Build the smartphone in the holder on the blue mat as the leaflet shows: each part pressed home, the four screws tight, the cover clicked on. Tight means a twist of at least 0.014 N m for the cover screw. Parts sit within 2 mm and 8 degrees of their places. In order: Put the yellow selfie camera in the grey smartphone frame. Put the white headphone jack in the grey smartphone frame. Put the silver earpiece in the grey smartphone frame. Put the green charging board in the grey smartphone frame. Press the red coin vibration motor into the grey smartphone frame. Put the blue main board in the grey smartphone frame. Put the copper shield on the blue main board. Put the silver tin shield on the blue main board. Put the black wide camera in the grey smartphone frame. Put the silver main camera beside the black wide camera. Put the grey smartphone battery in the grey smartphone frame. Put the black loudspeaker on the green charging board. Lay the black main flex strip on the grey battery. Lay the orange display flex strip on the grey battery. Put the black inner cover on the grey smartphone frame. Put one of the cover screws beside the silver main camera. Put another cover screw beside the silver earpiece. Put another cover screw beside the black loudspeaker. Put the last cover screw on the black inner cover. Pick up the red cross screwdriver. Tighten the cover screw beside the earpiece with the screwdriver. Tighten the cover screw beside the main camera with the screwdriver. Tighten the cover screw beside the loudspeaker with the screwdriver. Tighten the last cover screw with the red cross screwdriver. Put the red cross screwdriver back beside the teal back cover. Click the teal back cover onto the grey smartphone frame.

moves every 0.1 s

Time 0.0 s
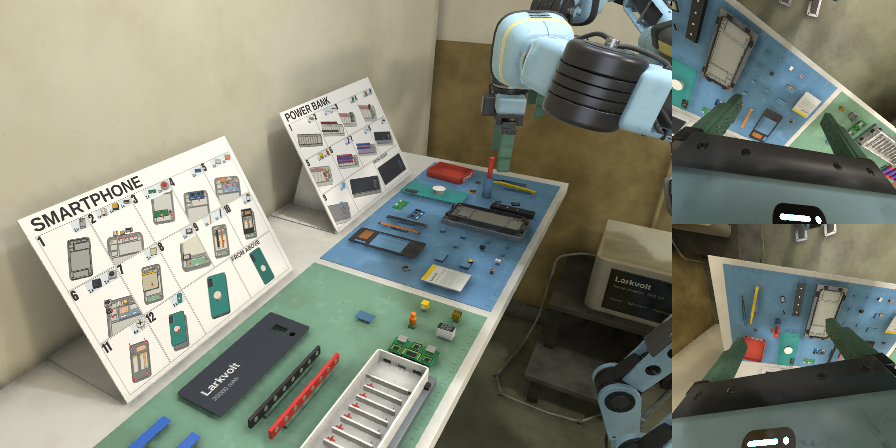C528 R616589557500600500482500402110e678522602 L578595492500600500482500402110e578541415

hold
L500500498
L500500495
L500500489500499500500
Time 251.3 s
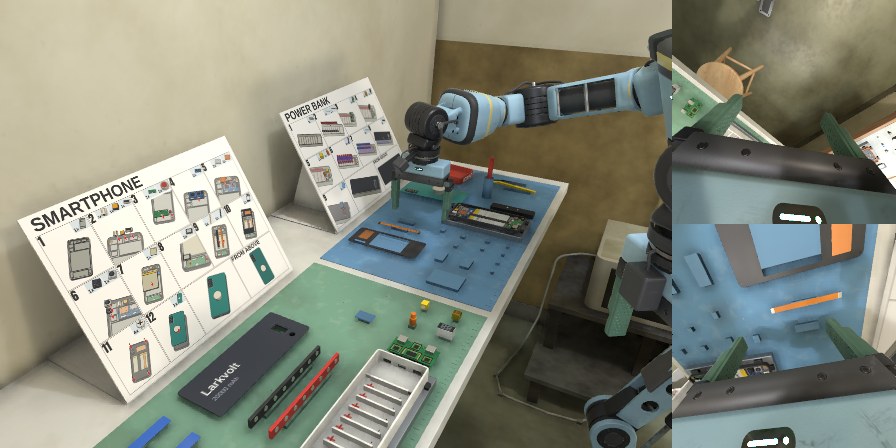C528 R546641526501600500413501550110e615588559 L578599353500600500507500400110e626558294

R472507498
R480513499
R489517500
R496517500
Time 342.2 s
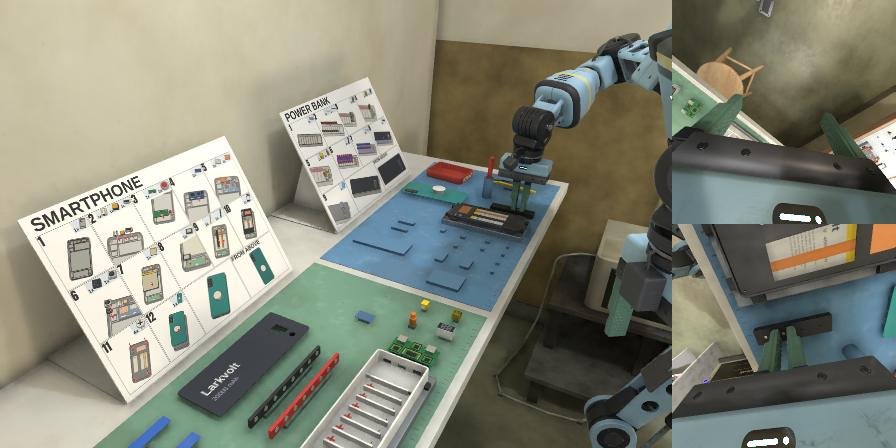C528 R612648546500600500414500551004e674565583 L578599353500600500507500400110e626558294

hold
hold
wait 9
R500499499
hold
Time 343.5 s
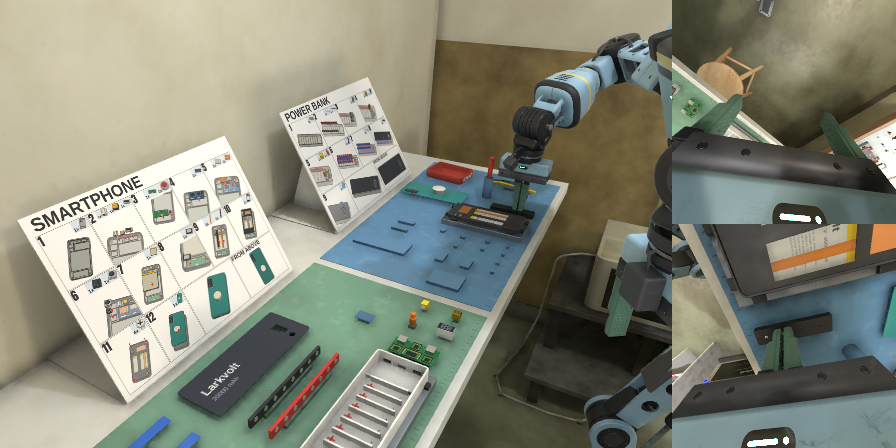C528 R612648546500600500414500551003e674565583 L578599353500600500507500400110e626558294

R500499500
hold
R499499500
R500499500
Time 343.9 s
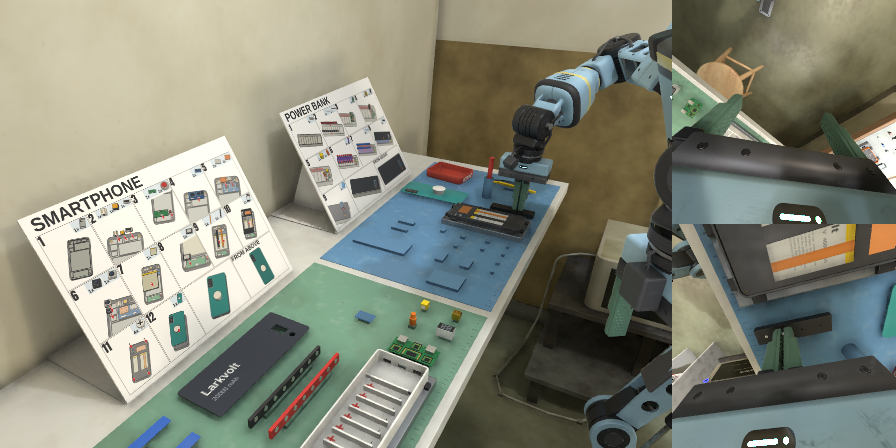C528 R612647546500600500414500551003e674564583 L578599353500600500507500400110e626558294

R500499500
R500499500
R500498500
hold
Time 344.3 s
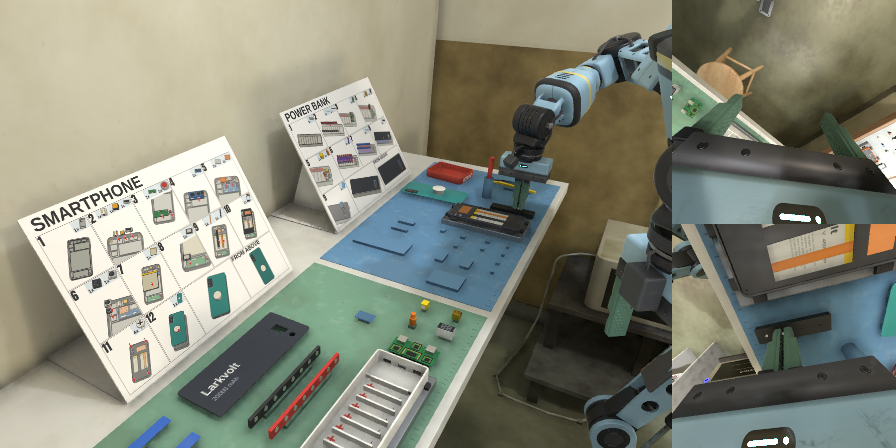C528 R612647546500600500414500551003e674564583 L578599353500600500507500400110e626558294

R500499500
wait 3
R500499500
R500498500
R500496500
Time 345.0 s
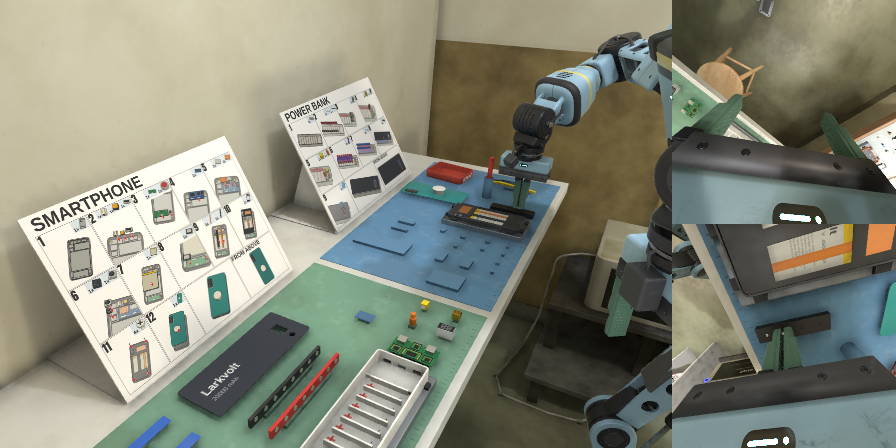C528 R612646546500600500414500551003e674564583 L578599353500600500507500400110e626558294

R500495500
R500491498
R499488495
R496490487
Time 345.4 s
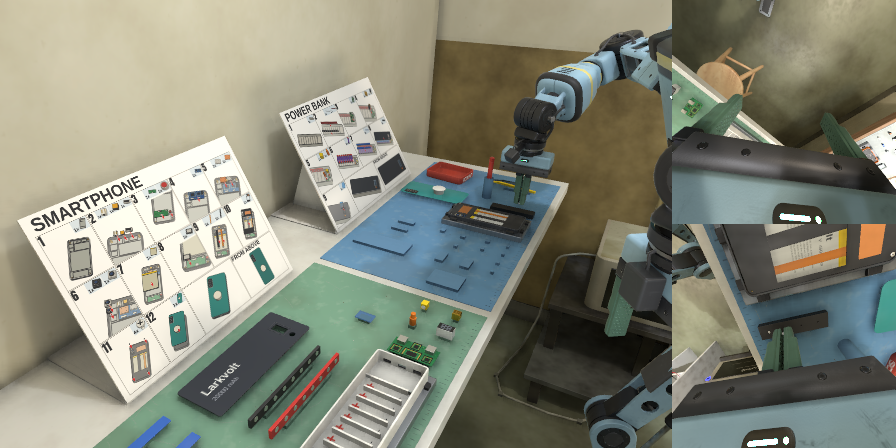C528 R612642545500600500414500551003e675562583 L578599353500600500507500400110e626558294

R493496479
R492499476
R491500476
R491500475e479524496
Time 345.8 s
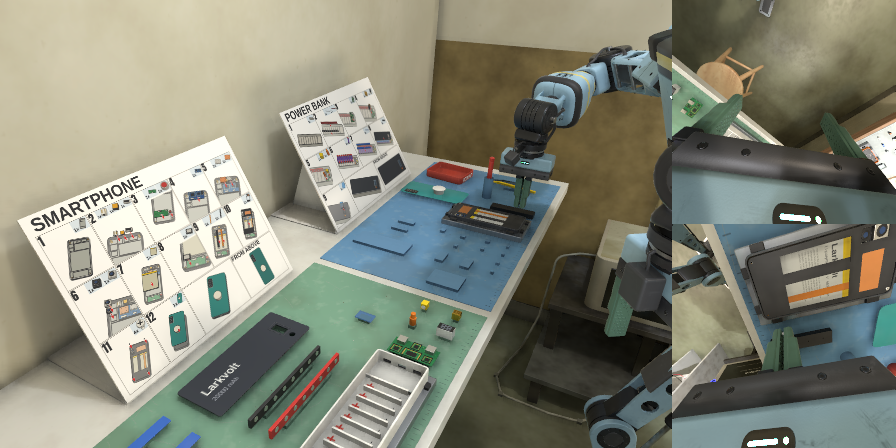C528 R609641535500600500414500551003e669572582 L578599353500600500507500400110e626558294

R492500475
R492500475
R492500475
R491500476
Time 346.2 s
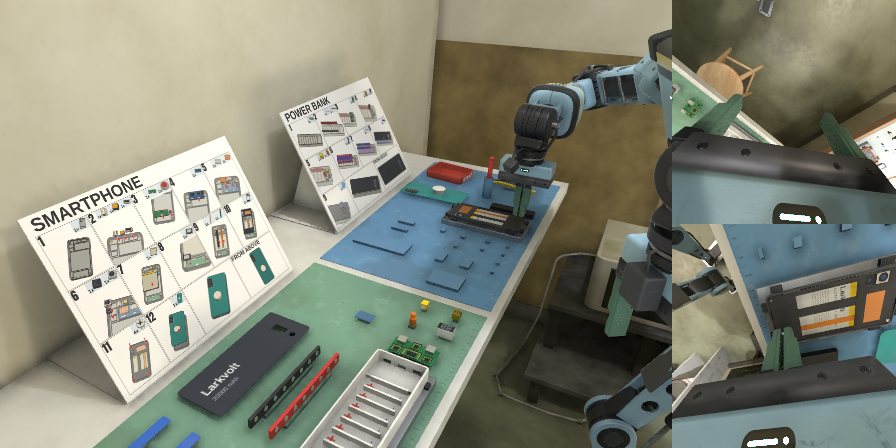C528 R605641524500600500414500551003e659583579 L578599353500600500507500400110e626558294

R492500477
R493503482
R495507487
R497507493
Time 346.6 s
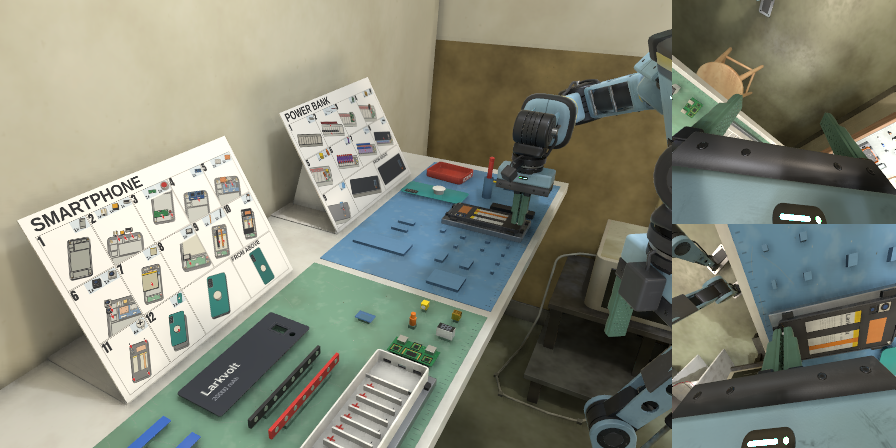C528 R602643516500600500414500551003e652591575 L578599353500600500507500400110e626558294

R499505498
R500503500
hold
hold
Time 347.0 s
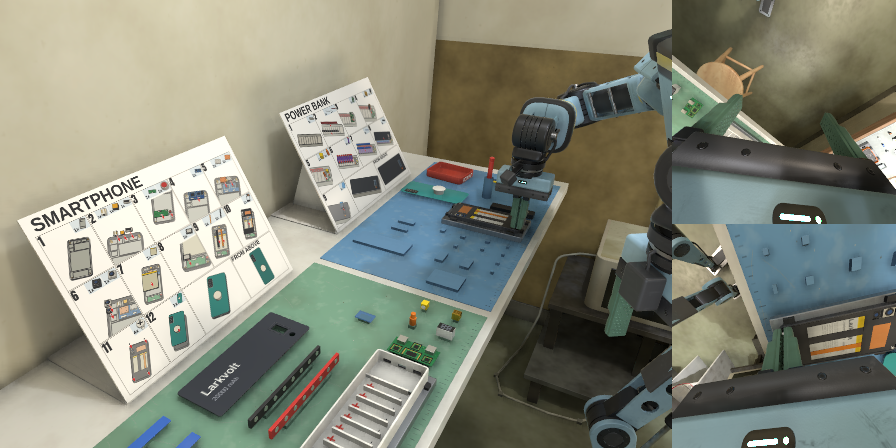C528 R601644516500600500414500551003e651592575 L578599353500600500507500400110e626558294

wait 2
R499501499
hold
R500501500
hold
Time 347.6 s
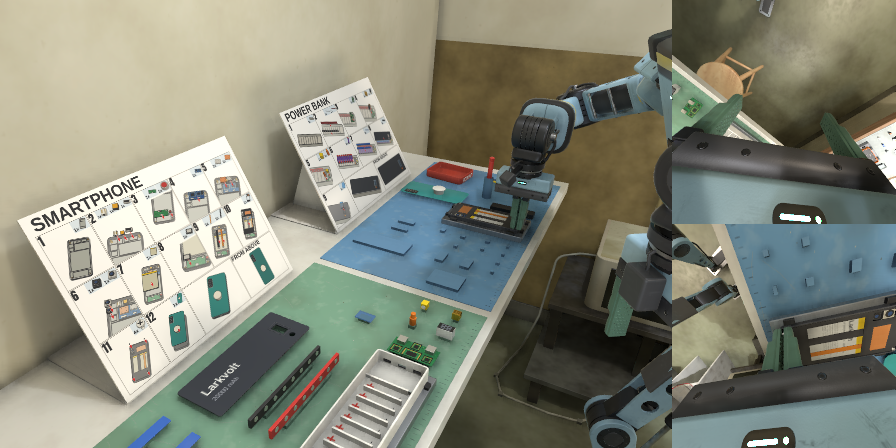C528 R601644516500600500414500551003e651592575 L578599353500600500507500400110e626558294

hold
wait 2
R500501500
hold
R499501500
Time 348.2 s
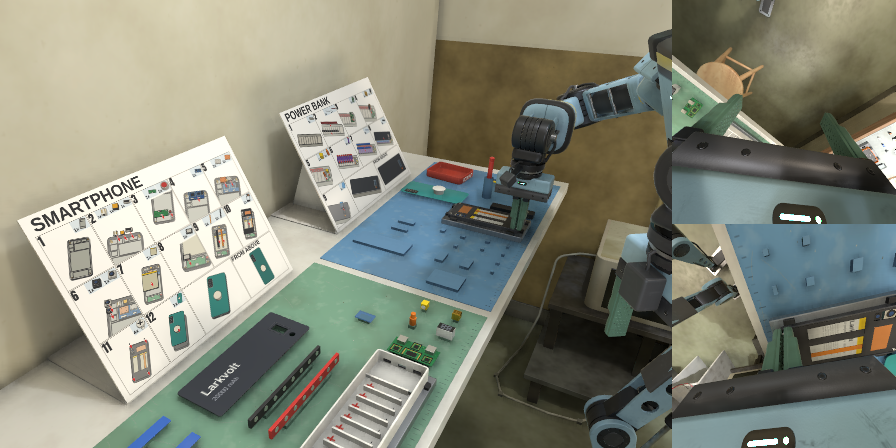C528 R601645516500600500414500551003e651592575 L578599353500600500507500400110e626558294

R499501500
R499501500500500500514
R500500500500500500508
R500500500
hold
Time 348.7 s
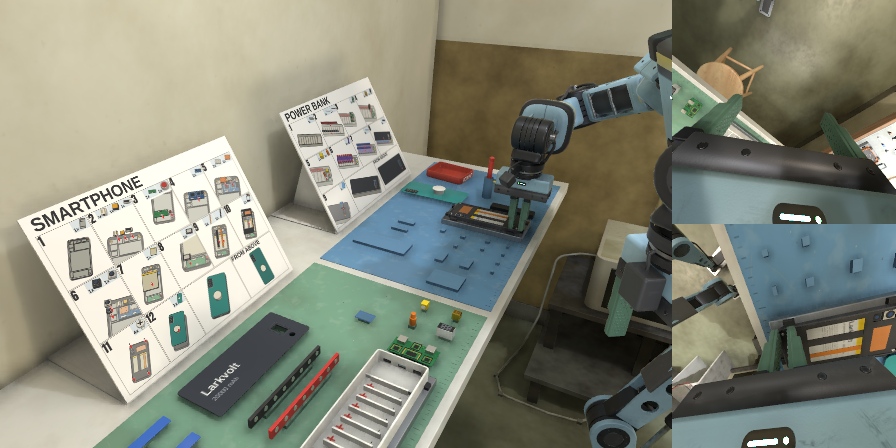C528 R601645516500600500414500551011e651592575 L578599353500600500507500400110e626558294

hold
hold
R500498500
R501494500
R503490503
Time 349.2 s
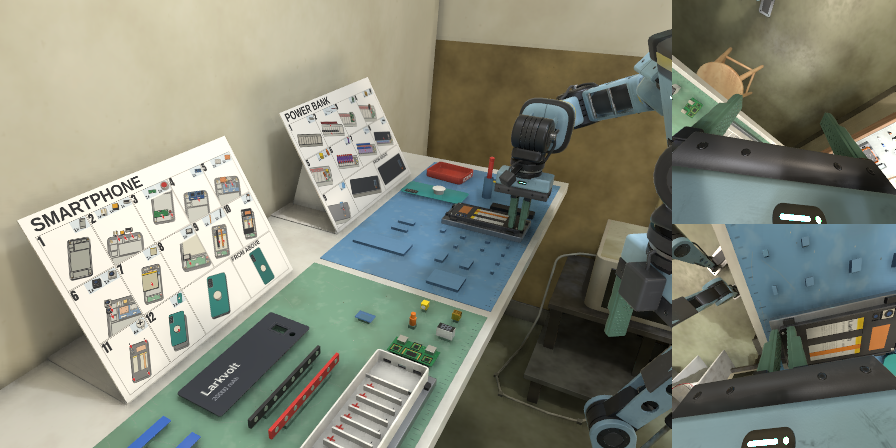C528 R601644516500600500414500551011e651592575 L578599353500600500507500400110e626558294

R506489508
R510493517
R513498524
R516501529
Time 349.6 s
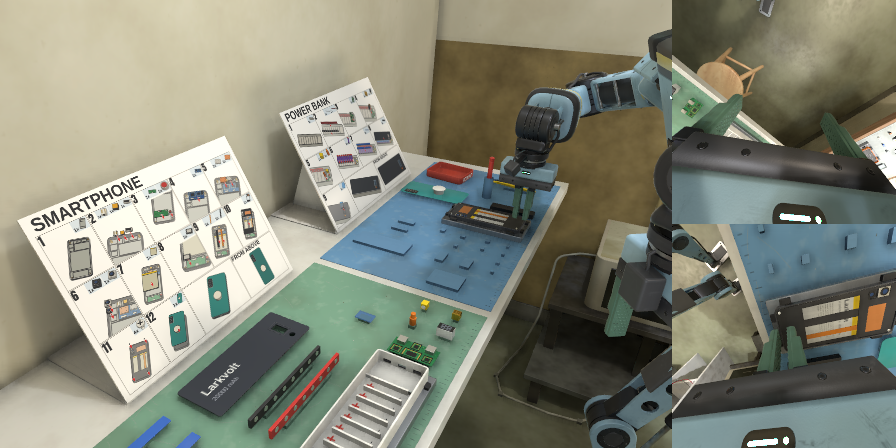C528 R605641522500600500414500551011e658584579 L578599353500600500507500400110e626558294

R517501531
R518500531
R519500531
R518503529501501500500
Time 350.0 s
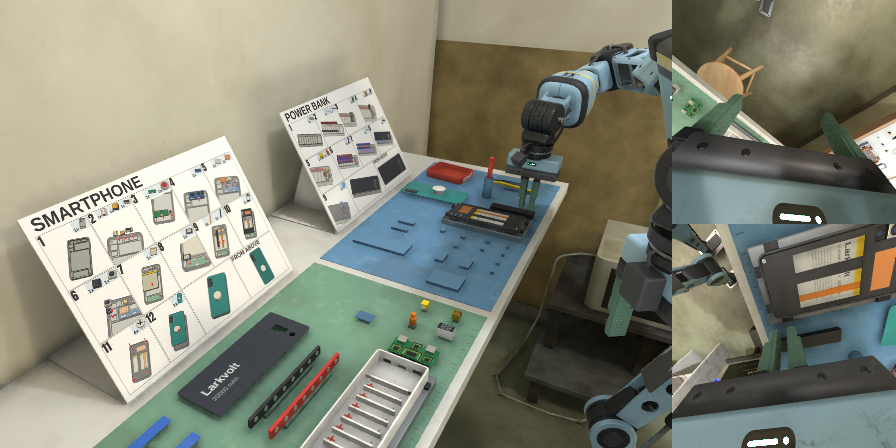C528 R613641536500600500414500551011e672567583 L578599353500600500507500400110e626558294

R515508525
R508514515
R503516506
R500513501
